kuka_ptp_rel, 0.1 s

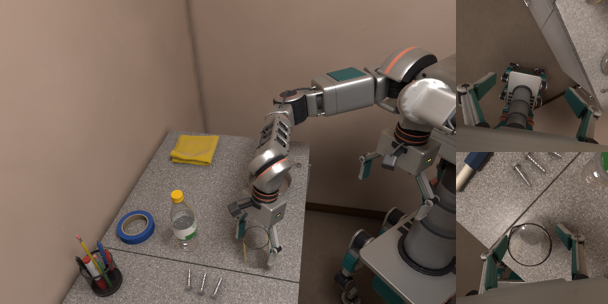R joints 85 23 -75 72 -142 109 1, 704 -171 51, 21 4 -98, 19 -98 0, 106. L joints 117 10 -88 99 -101 112 -127, 419 -15 211, 0 0 -100, 0 -100 0, 144. Torso joints 279. Camera 991 261 817, -36 -68 -64, -85 52 -7

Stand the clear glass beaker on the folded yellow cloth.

R: GRIP(66.3)
